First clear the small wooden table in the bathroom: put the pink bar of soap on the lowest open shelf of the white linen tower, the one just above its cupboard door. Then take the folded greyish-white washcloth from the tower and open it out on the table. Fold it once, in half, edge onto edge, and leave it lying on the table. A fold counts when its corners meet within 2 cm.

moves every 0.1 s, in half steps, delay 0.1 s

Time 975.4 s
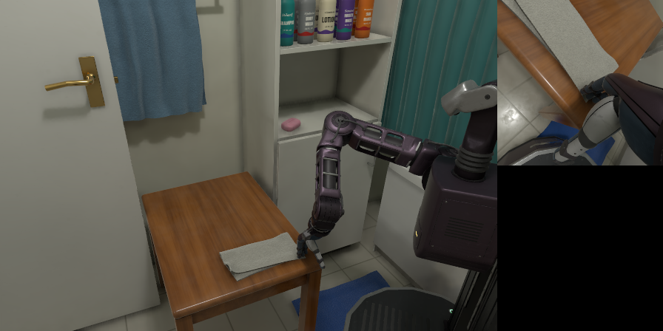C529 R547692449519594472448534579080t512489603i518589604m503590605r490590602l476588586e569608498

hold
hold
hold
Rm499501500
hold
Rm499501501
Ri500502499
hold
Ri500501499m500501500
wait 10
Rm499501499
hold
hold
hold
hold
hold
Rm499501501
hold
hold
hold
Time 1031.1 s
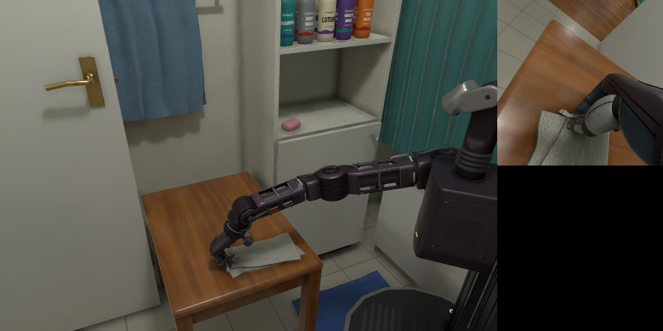C529 R484696448517599502402517490000t512527605i514541605m505536555r492533550l482533545e562638470

R501488502499500503500m500501498l500501499
R503478503500502504500r500501499
R506470504499504507500r500501499l500501499
R508466503499504507500l500501499
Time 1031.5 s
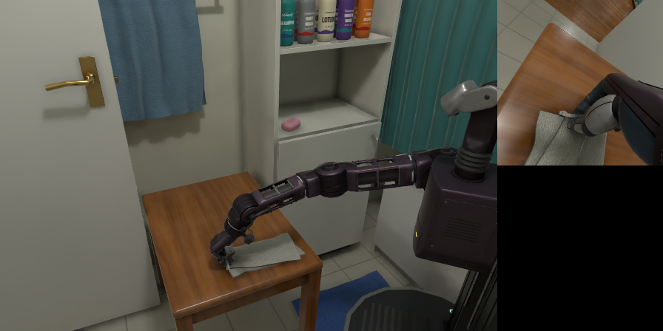C529 R484693448515599502402515491000t512528605i514541605m505537553r492534548l482534544e562637474

R509464505499504507500
R509464505499504507500r499501499
R510464507500504509500l500501500
R509468505500502509500
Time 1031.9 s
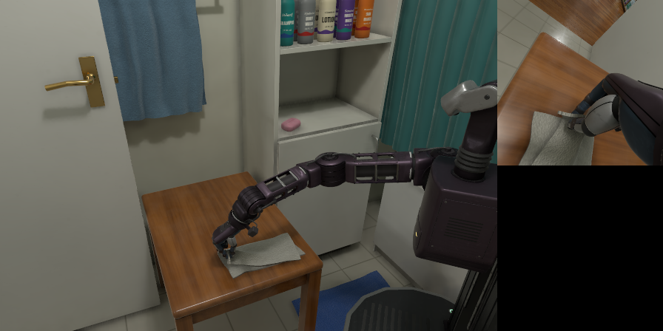C529 R485686449510600501401510493000t512528605i514541605m505537553r492536547l482535543e563634482

R507480501
hold
R502498499
hold
hold
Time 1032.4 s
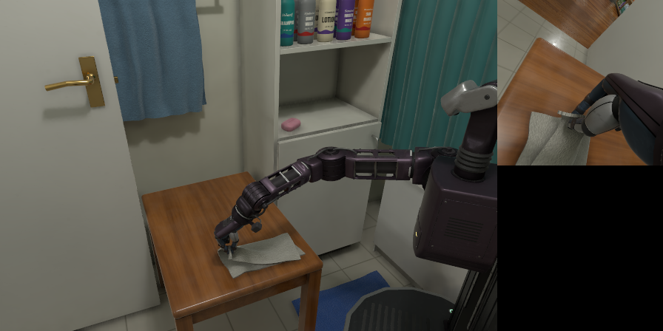C529 R486683450507600500400507494000t512528605i514541605m505537553r491536547l482535543e564631487

Rt502517495
hold
hold
hold
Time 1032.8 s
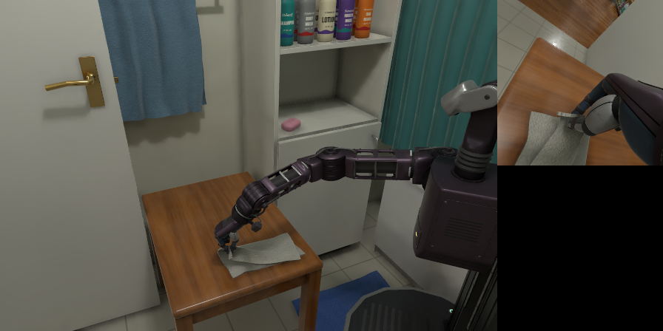C529 R486683450507600500400507494000t511529605i514542605m505537553r491536547l482535543e564631487

hold
hold
hold
hold
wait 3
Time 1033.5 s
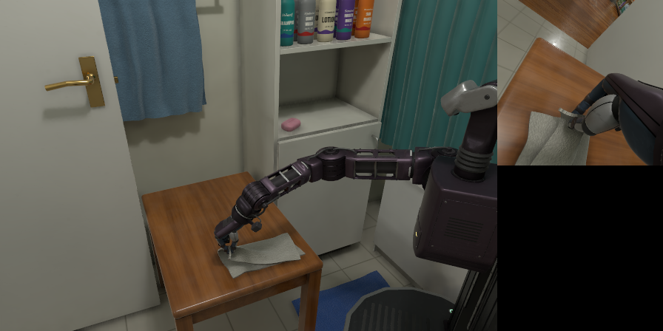C529 R486683450507600500400507494000t511529605i514542605m505537553r491536547l482535543e564631487

hold
hold
hold
hold
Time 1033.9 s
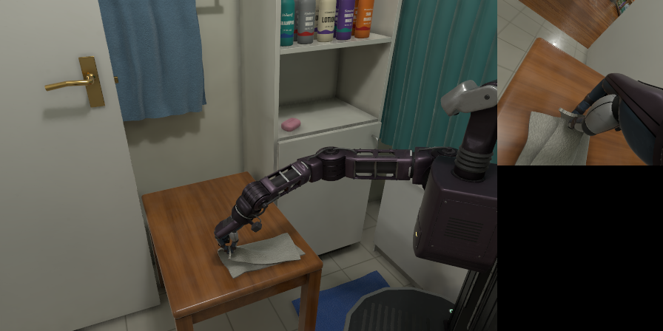C529 R486683450507600500400507494000t511529605i514542605m505537553r491536547l482535543e564631487

hold
R502500499496500500500
R503500497491498500500
R506500495489496500500
R506500495489496500500
R506500495488496499500
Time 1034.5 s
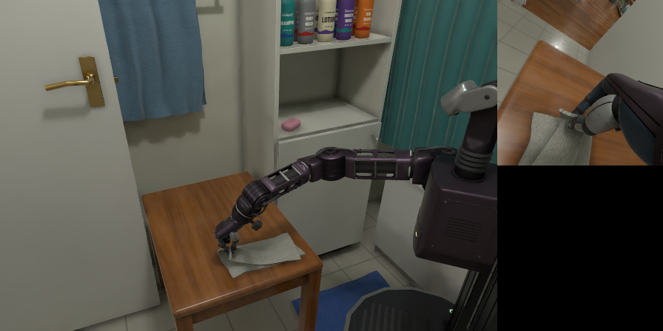C529 R487683449507600496400507493000t511529605i514542605m505537553r491536547l482535543e564632489

R505502498488496499500
R507502497489496500500
R507502497489496500500
R506500495488494499500
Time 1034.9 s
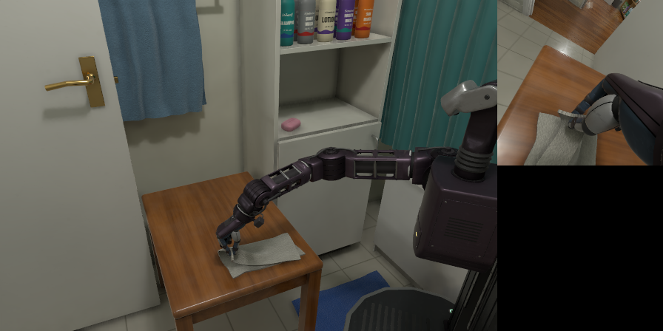C529 R488684448507599488401506489000t511529605i514542605m505537553r491536547l482535543e565634492

R505500496488496499500
R505502496489496500500
R506502495489496500500
R507502497487496501500
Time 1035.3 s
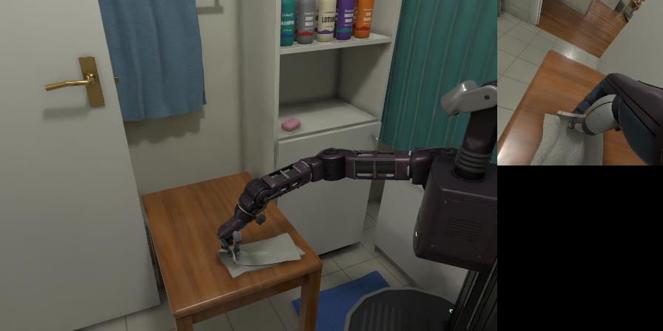C529 R489684447508598481401506486000t511529605i514542605m505537553r491536547l482535543e566636494

R507500497487496499500
R506500495488496499500
R505502496489496500500
R504502498494496501500
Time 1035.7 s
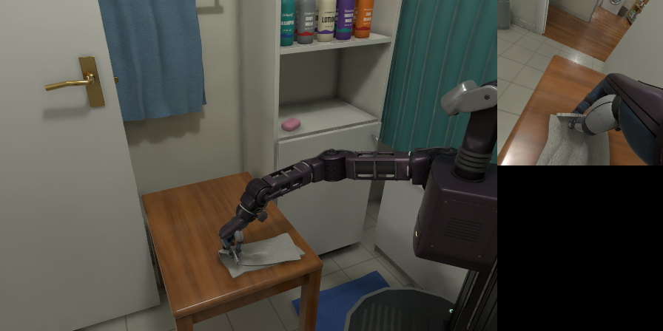C529 R490684446509596473402504483000t512529605i514542605m505537553r491536547l482535543e568638496

hold
R501498497
hold
hold
hold
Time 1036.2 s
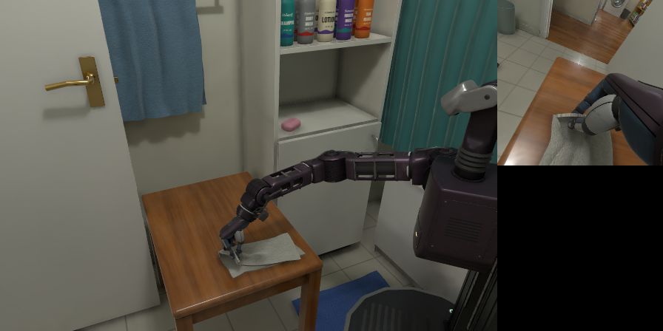C529 R490684446509595470402504481000t512529605i514542605m505537553r491536547l482535543e568639496

R502502495503498501500
R504506489507496501500
R505510487510496502500
R506510489508496503500
R504510489507496501500
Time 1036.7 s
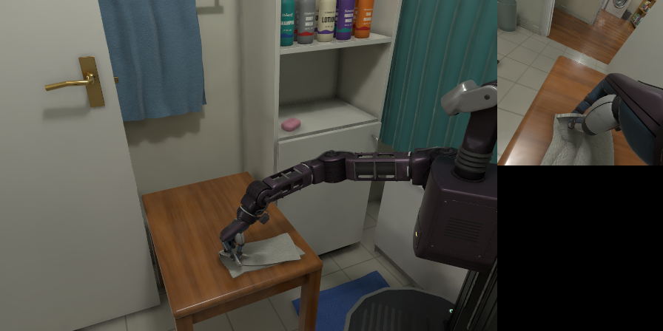C529 R491686445509596474402504479000t512529605i514542605m505537553r491536547l482535543e568639495

R503508492507496501500
R504508494510498502500
R503508497510498502500
R501508497510498502500
